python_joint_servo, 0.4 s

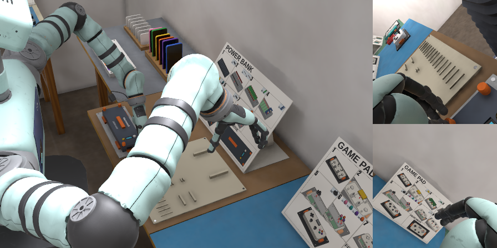R joints 112 80 -77 110 -120 95 -151, 478 -222 489, 0 0 -100, 100 0 0, 81, tips 13 -10 103, 18 89 104, 3 89 105. L joints 63 81 -106 96 -34 34 64, 361 350 49, 0 0 -100, -21 98 0, 3, tips 12 -32 105, 20 -48 105, 6 -47 105. Torso joints 315. Base. Camera 217 -818 1064, 20 75 -63, 97 -24 2
right.servo_j([1.952, 1.394, -1.343, 1.926, -2.087, 1.654, -2.641])
right.gripper.move(0.081)
right.move_thumb(0.013, -0.010, 0.103)
right.move_index(0.018, 0.089, 0.104)
right.move_middle(0.003, 0.089, 0.105)
left.servo_j([1.094, 1.419, -1.858, 1.672, -0.595, 0.601, 1.120])
left.gripper.move(0.003)
left.move_thumb(0.012, -0.032, 0.105)
left.move_index(0.020, -0.048, 0.105)
left.move_middle(0.006, -0.047, 0.105)
torso.move(0.315)
base.move(0.000, 0.000, 0.000)

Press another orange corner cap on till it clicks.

right.servo_j([1.950, 1.384, -1.346, 1.913, -2.089, 1.652, -2.644])
left.servo_j([1.066, 1.391, -1.845, 1.639, -0.581, 0.599, 1.099])
left.gripper.move(0.000)
left.move_thumb(0.013, -0.038, 0.103)
left.move_index(0.019, -0.044, 0.104)
left.move_middle(0.006, -0.042, 0.105)
